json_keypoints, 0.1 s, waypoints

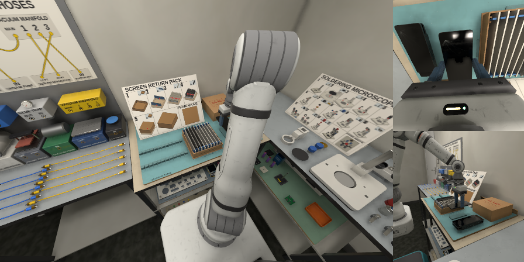R 445 -260 99, 0 0 -100, 1 100 0, 67. Base. Head -23 46. Camera -3 119 612, 64 -27 -72, -39 -92 0
{"arm": {"points": [444.1, -260.2, 218.5, 444.3, -303.6, 98.5, 444.9, -216.6, 98.6]}, "base": [0.0, 0.0, 0.000], "head": [-0.399, 0.809]}

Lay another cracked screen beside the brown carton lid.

{"arm": {"points": [450.9, -263.3, 240.5, 447.8, -303.7, 120.4, 454.8, -222.5, 120.6]}}
